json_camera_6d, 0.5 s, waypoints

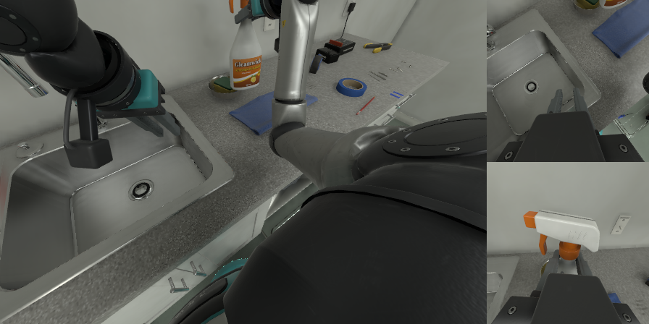R 5 -393 442, -40 -44 80, 90 -35 26, 30. L -149 -62 315, -3 17 99, 100 -9 5, 22. Camera 378, 0 -60 -80
{"right": {"position": [0.005, -0.393, 0.442], "rotation": [-0.165, -0.828, -0.536, 0.900, -0.349, 0.262], "gripper": 0.030}, "left": {"position": [-0.149, -0.062, 0.315], "rotation": [-0.094, -0.982, 0.165, 0.995, -0.088, 0.047], "gripper": 0.022}}

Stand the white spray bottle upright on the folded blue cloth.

{"right": {"position": [0.103, -0.373, 0.452], "rotation": [-0.105, -0.842, -0.529, 0.962, -0.222, 0.162], "gripper": 0.000}, "left": {"position": [-0.149, -0.061, 0.315], "rotation": [-0.094, -0.982, 0.164, 0.995, -0.088, 0.048], "gripper": 0.022}}
